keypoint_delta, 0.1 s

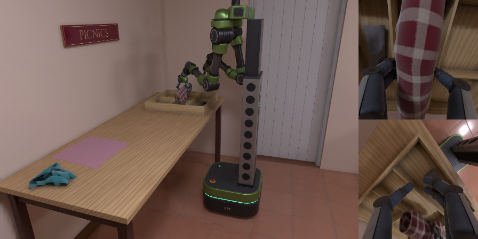R 241 524 2476, 0 100 0, 53 0 -85, 19, tips 0 -19 146, 12 17 147, -12 18 147. L 17 584 2321, 0 100 0, -94 0 35, 45, tips 0 28 144, 12 -35 146, -12 -35 146. Base. Camera 726, -1 34 94, 100 3 0

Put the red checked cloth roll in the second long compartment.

R500499499497501503502501496t500500500i500500500m500500500 L500497499513501495486501505t500476492i500522495m500520495 B500467500
